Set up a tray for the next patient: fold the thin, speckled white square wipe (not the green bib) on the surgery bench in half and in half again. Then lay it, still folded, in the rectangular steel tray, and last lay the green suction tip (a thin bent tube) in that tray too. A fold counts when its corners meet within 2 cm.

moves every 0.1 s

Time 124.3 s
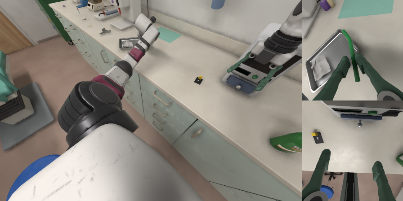C557 R588569316500600500553500415100e576532260 L490587428506570571593522471014e464574338

L474506523500517504500
L475505523501517504500
L477504521501516504500
L482503515501512503500
L488502510500508502500
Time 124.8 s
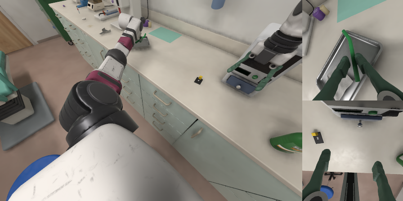C557 R588569316500600500553500415100e576532260 L477590440521571568578529445014e461563342

L494501505500504501500
hold
hold
hold
L501507500
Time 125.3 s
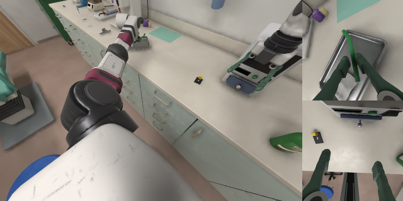C557 R588569316500600500553500415100e576532260 L475590441523571567576530442014e463559343

L501513500
L501513500
L500512500
L500510500
L500507500
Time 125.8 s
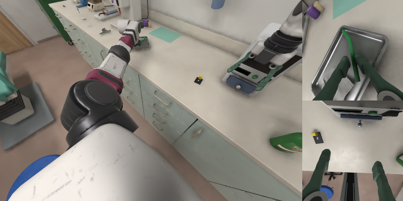C557 R588569316500600500553500415100e576532260 L475597441523571567576529442014e465560342

L501503500
L500501499
hold
hold
L500500500
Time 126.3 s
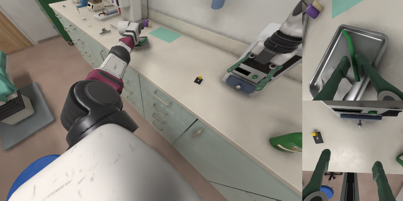C557 R588569316500600500553500415100e576532260 L475598441523571567576530442014e465561343

hold
L500500500500500500511
L500499500
hold
L500498500
hold
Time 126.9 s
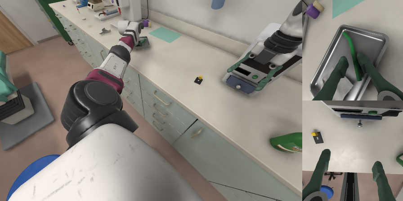C557 R588569316500600500553500415100e576532260 L475597441523571567576530442025e465560343

L500499500
L500494500
L500486500
L498479496500500500508
L496474488
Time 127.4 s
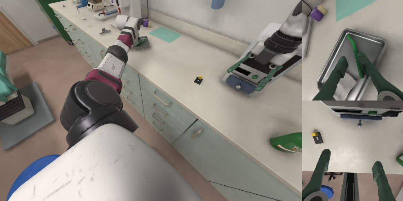C557 R588569316500600500553500415100e576532260 L475592441523571567576530442025e462560342

L493473481500500500521
L491474476
L491475474500501500531
L492477476
L494482481499500499535
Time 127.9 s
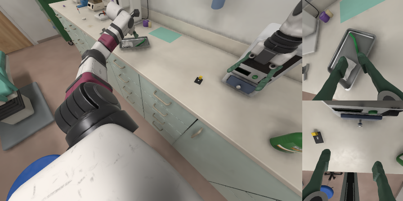C557 R588569316500600500553500415100e576532260 L470577428522570568576531443027e440562337

L496488486
L498493492499501500500
hold
hold
hold
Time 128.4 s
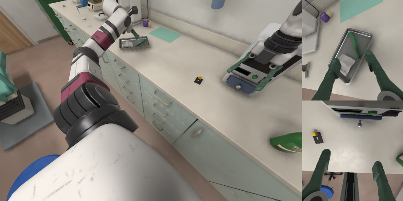C557 R588569316500600500553500415100e576532260 L470574425523571567576530442060e434558335

hold
hold
hold
hold
hold
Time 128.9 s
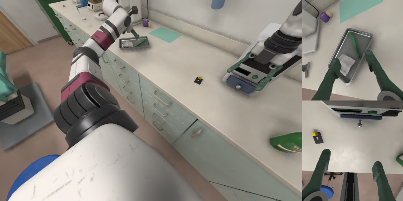C557 R588569316500600500553500415100e576532260 L470574425523571566576530442060e434558335

hold
hold
hold
hold
hold
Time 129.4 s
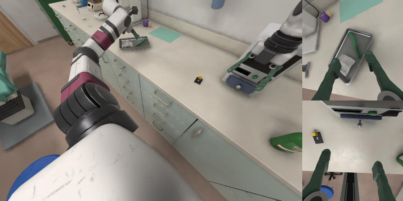C557 R588569316500600500553500415100e576532260 L470574425523571566576530442060e434558335

done
